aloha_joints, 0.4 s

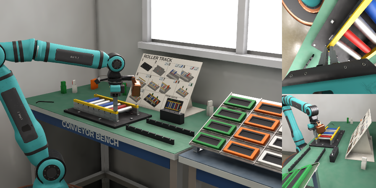R joints 12 -26 128 0 78 12, 380 -65 900, 0 1 -100, 41 91 1, 8. Base. Camera -496 -1936 1508, 46 85 -25, 88 -48 -1
[0.204, -0.453, 2.236, 0.007, 1.361, 0.214, 0.07, 0.000, 0.000, 0.000]

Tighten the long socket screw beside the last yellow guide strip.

[0.203, -0.455, 2.236, 0.002, 1.357, 1.239, 0.00, 0.000, 0.000, 0.000]
